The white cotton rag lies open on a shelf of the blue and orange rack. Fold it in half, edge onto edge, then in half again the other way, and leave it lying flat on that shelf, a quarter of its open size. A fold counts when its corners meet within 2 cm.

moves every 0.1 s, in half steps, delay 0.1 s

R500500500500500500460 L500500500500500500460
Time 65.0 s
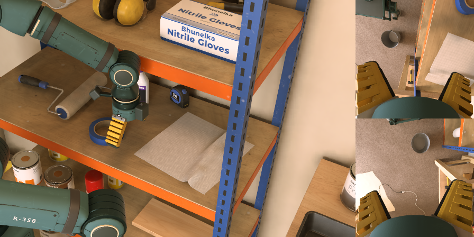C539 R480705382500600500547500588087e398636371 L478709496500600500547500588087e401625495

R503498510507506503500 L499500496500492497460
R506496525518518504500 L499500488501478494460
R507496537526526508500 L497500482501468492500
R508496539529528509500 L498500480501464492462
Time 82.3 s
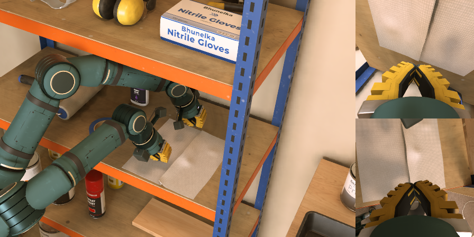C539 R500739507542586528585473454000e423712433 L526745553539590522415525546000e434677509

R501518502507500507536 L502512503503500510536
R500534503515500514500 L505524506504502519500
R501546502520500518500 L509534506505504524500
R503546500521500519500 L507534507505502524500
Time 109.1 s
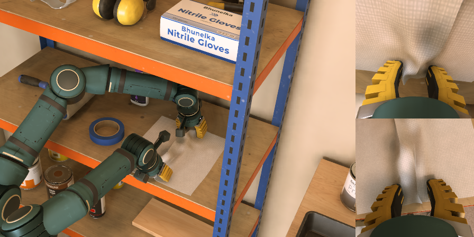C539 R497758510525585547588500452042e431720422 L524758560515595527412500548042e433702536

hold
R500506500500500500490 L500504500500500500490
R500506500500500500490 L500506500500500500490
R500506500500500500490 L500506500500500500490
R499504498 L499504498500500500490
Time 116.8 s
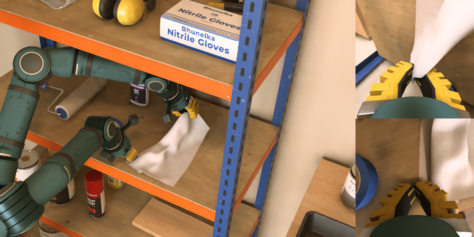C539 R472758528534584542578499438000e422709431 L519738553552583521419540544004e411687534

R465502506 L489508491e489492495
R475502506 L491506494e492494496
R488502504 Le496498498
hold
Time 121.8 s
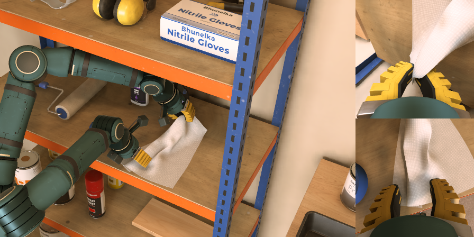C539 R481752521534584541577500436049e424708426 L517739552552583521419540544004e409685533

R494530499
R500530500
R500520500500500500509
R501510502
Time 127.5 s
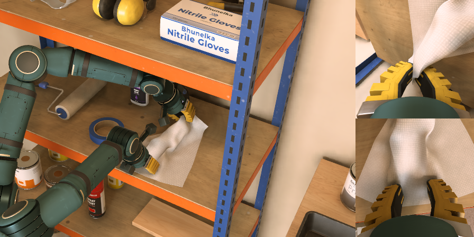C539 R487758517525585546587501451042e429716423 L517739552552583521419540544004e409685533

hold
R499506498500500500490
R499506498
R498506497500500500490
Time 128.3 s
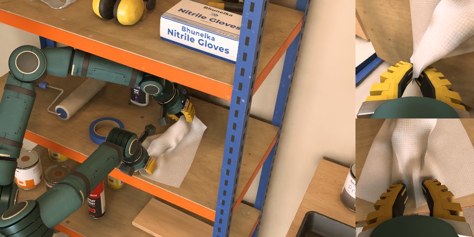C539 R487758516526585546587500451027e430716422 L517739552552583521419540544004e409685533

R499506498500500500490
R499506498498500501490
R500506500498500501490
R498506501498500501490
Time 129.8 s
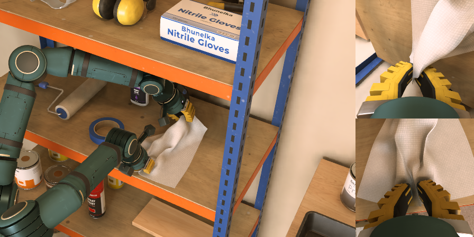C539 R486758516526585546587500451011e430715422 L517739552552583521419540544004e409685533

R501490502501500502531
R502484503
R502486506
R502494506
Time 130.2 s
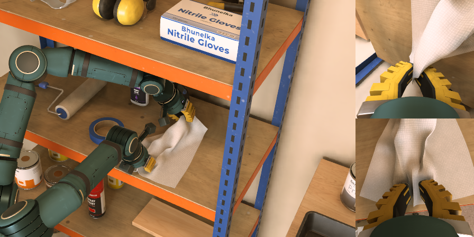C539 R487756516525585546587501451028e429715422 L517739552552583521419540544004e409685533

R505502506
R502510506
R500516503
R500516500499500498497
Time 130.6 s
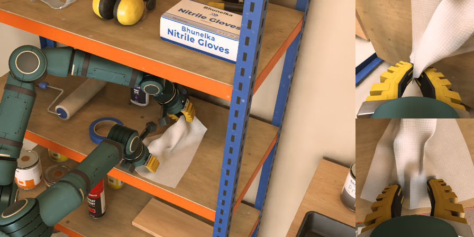C539 R487757518525585546587501451042e429716424 L517739552552583521419540544004e409685533

R502514499499500498490
R499508498
R499508498500500500490
R500508497500500500490
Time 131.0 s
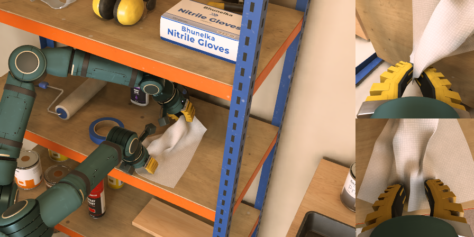C539 R487758517526585546587500451030e429716423 L517739552552583521419540544004e409685533

R500508497500500500490
R500508497498500501490
R499508498498500501490
R499508498498500501490
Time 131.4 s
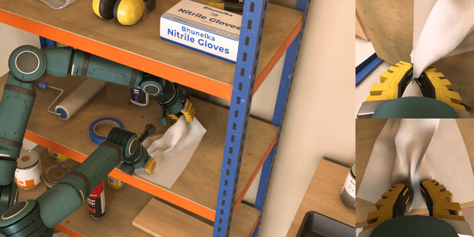C539 R487758517526585546587500451018e430716423 L517739552552583521419540544004e409685533

hold
hold
R500508500500500500493
R500508500500500500493
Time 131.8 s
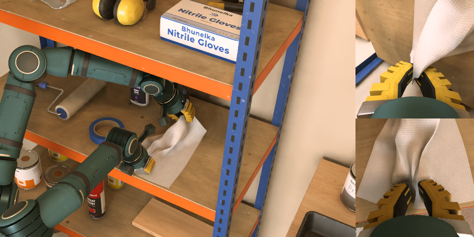C539 R487758517526585546587500451010e430716423 L517739552552583521419540544004e409685533

hold
hold
hold
R500508500500500500490
hold
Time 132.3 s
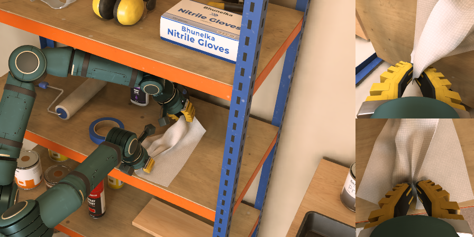C539 R487758517526585546587500451007e430716422 L517739552552583521419540544004e409685533

hold
hold
R501504502
R501500502
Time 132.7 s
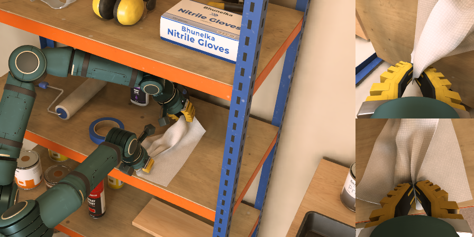C539 R487758517527584546587500451001e430716422 L517739552552583521419540544004e409685533

R500494500
R500488500
R500482500
R500486500
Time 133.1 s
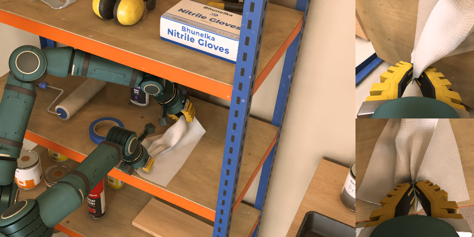C539 R487756517527585546587500451001e429715423 L517739552552583521419540544004e409685533

R500492500
hold
hold
hold
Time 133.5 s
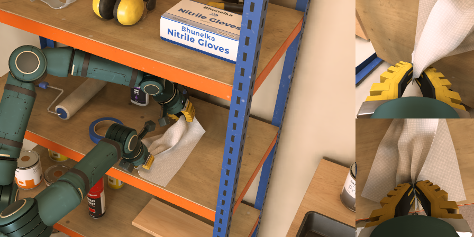C539 R487755517526585546587500451001e429715423 L517739552552583521419540544004e409685533

hold
hold
hold
hold
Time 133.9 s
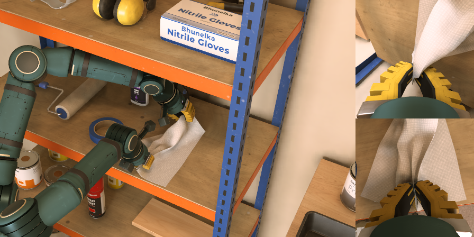C539 R487755517526585546587500451001e429715423 L517739552552583521419540544004e409685533

hold
hold
hold
hold
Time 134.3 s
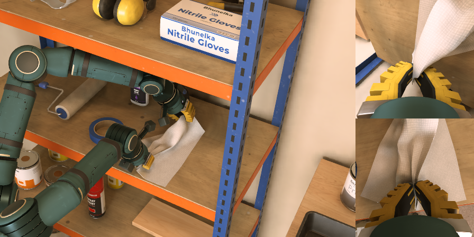C539 R487755517526585546587500451001e429715423 L517739552552583521419540544004e409685533

hold
hold
hold
hold
hold
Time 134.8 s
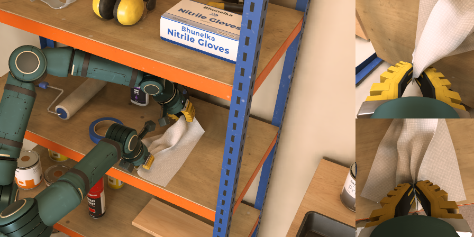C539 R487755517526585546587500451001e429715423 L517739552552583521419540544004e409685533

hold
hold
hold
hold
hold
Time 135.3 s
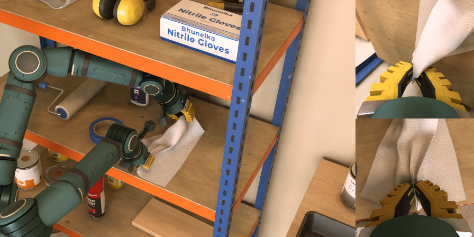C539 R487755517526585546587500451001e429715423 L517739552552583521419540544004e409685533

hold
hold
hold
hold
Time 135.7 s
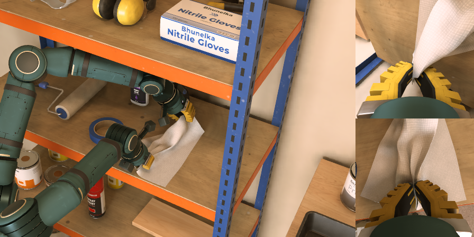C539 R487755517526585546587500451001e429715423 L517739552552583521419540544004e409685533

hold
hold
hold
hold
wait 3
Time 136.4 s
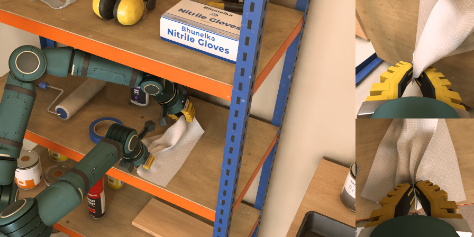C539 R487755517526585546587500451001e429715423 L517739552552583521419540544004e409685533

hold
hold
hold
hold
hold
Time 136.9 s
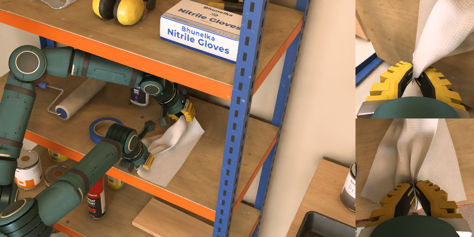C539 R487755517526585546587500451001e429715423 L517739552552583521419540544004e409685533

hold
hold
hold
hold
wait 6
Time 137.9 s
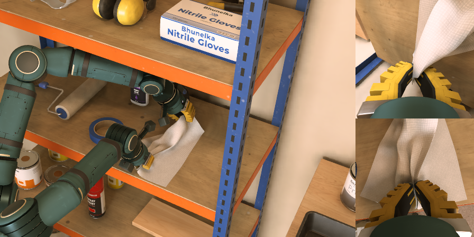C539 R487755517526585546587500451001e429715423 L517739552552583521419540544004e409685533

hold
hold
hold
hold
hold
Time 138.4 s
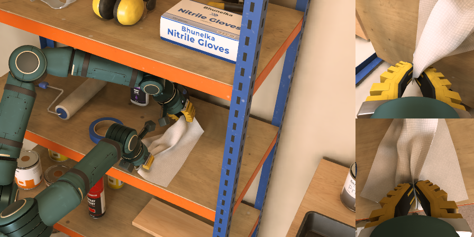C539 R487755517526585546587500451001e429715423 L517739552552583521419540544004e409685533

hold
hold
hold
hold
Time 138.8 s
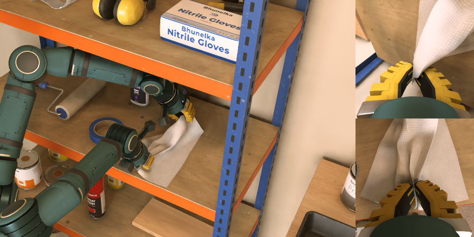C539 R487755517526585546587500451001e429715423 L517739552552583521419540544004e409685533

hold
hold
hold
hold
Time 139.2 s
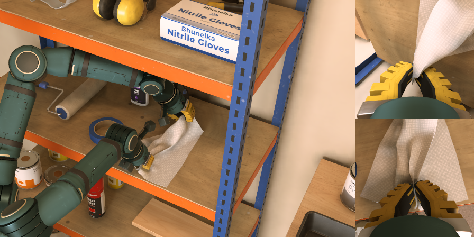C539 R487755517526585546587500451001e429715423 L517739552552583521419540544004e409685533

hold
hold
hold
hold
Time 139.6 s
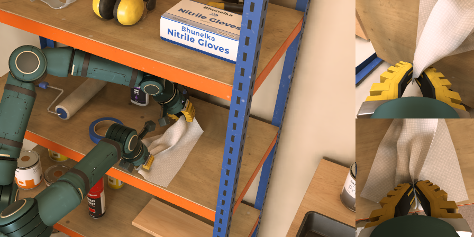C539 R487755517526585546587500451001e429715423 L517739552552583521419540544004e409685533

hold
hold
hold
hold
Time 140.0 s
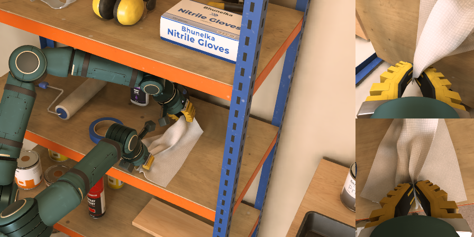C539 R487755517526585546587500451001e429715423 L517739552552583521419540544004e409685533

hold
hold
hold
hold
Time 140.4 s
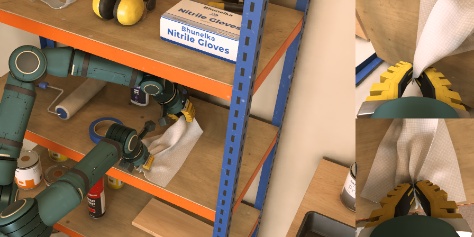C539 R487755517526585546587500451001e429715423 L517739552552583521419540544004e409685533

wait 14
R500494500
R500484500 L501498502
R500474500 L501498504
R500468500 L502498506
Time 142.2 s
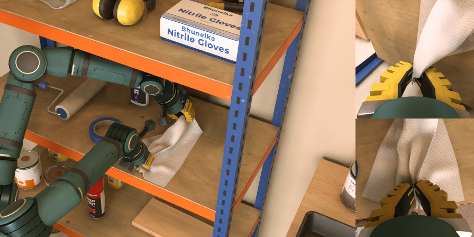C539 R487753517526585546587500451001e428714423 L518739552552583521419539544004e409686533

R501466502 L502498506
R500466503 L504496505
R498470501 L504496505
R500474500 L504498505
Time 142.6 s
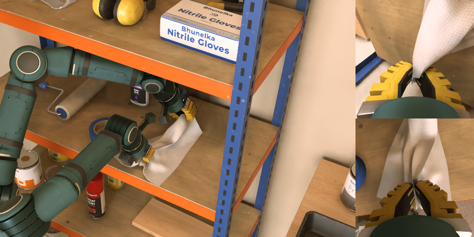C539 R487747517526585546587500451001e427713424 L518738553552583521419540544004e409686534

R502486499
R500496500
hold
hold
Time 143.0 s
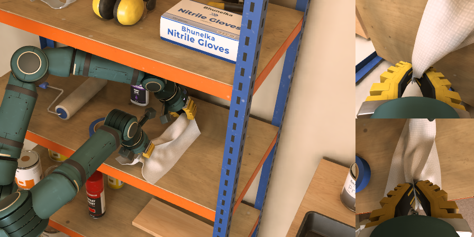C539 R487743517526585546587500451001e427712425 L518738554552583521419540544004e410686534

hold
hold
hold
hold
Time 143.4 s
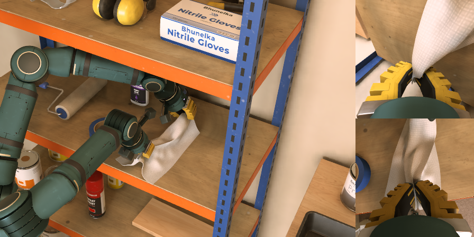C539 R487743517526585546587500451001e427712425 L518738554552583521419540544004e410686534

hold
hold
hold
hold
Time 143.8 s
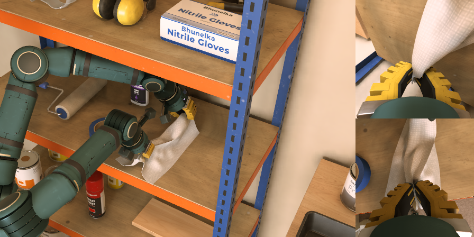C539 R487743517526585546587500451001e427712425 L518738554552583521419540544004e410686534

hold
hold
hold
hold
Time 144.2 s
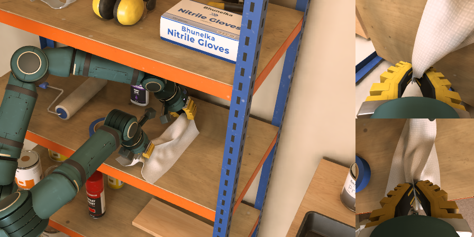C539 R487743517526585546587500451001e427712425 L518738554552583521419540544004e410686534

hold
hold
hold
hold
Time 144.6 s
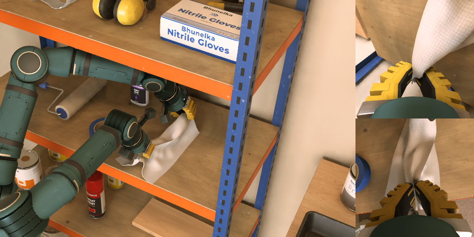C539 R487743517526585546587500451001e427712425 L518738554552583521419540544004e410686534

hold
hold
hold
hold
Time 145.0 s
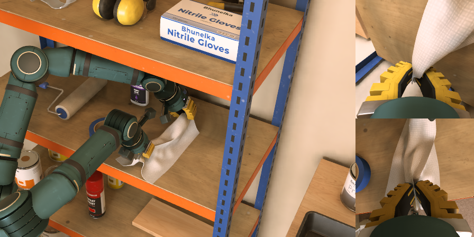C539 R487743517526585546587500451001e427712425 L518738554552583521419540544004e410686534

R504508499 L499500498
R509518499
R515528497 L498502497
R516532495 L498504494
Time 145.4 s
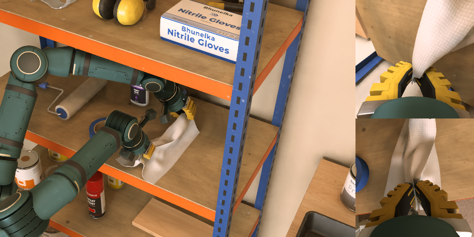C539 R488745517526585546587500451001e427713425 L518738554552583521419540544004e410686534

R515534497 L498502494
R513532498 L496502495
R510526497
R506516498500500500540
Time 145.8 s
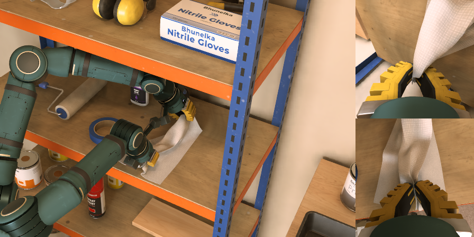C539 R491752516526585546587500451001e429717425 L518739553552583521419539544004e409685533

R503508498500500500540 L500500497
R503502500500500500540
R502498499500500500540
R500494500500500500540
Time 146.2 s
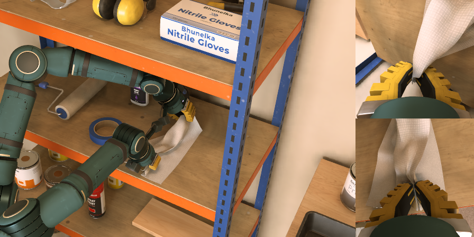C539 R492754516526585546587500451009e429718425 L518739552552583521419540544004e409685533

R500484497500500500530
R500478497
R499484498
hold
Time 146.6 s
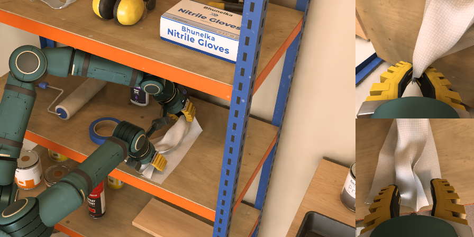C539 R492751515526585546587500451052e428717425 L518739552552583521419540544004e409685533

hold
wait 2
R503502493500498500481
R506506488500496500500
R506514488 L500500500
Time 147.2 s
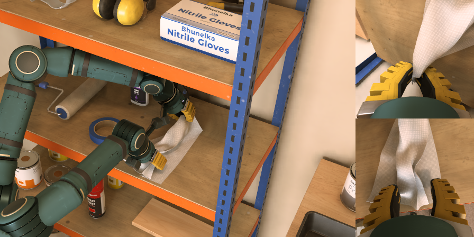C539 R492751515526585546587500451052e429717425 L518739552552583521419540544004e409685533

R503522493
R500528497
R500530497
R500526500
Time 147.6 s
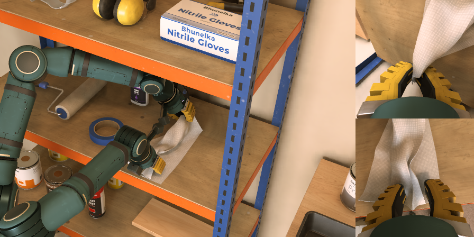C539 R492754513525585547588500452035e430718422 L517739552552583521419540544004e409685533

R500520500498500501508
R501510502
R501506502500500500518
R504506499500498500500
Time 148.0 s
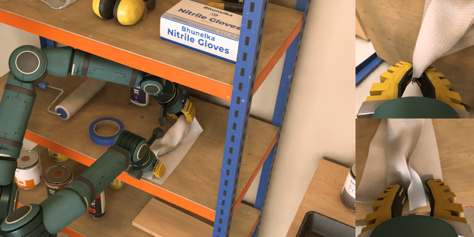C539 R493758513525585546588500452050e431719422 L517739552552583521419540544004e409685533

R509504496500496500507
R514506495500496500500
R515504497500496500508
R513506498500496500500
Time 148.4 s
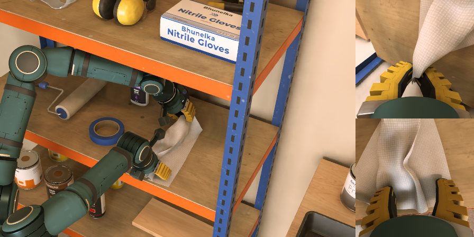C539 R494758513524585547589500454063e431720422 L517739552552583521419540544004e409685533

R513504501500496500507
R513504501500496500500
R511504502500496500507
R511506502500496500500
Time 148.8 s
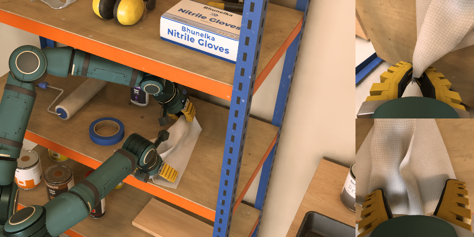C539 R497760513523585548590500457084e431724426 L518739552552583521419540544004e409685533

R512506503500496500500
R511506505500496500500
R506506505500496500500
R504506502
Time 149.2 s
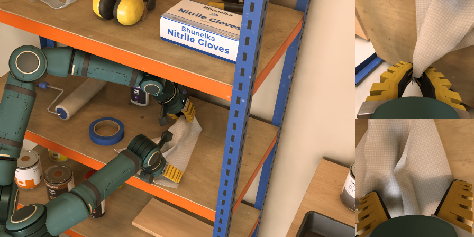C539 R499761513521585548592500460087e429727430 L517739552552583521419540544004e409685533

L500500500
hold
hold
hold
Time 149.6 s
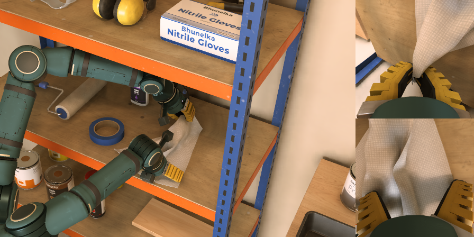C539 R499761513521585548592500460087e429728431 L517739552552583521419540544004e409685533

R501492502
R500478500500500500490
R496466498500500500490
R493462493500500500460
R487470489500506500460
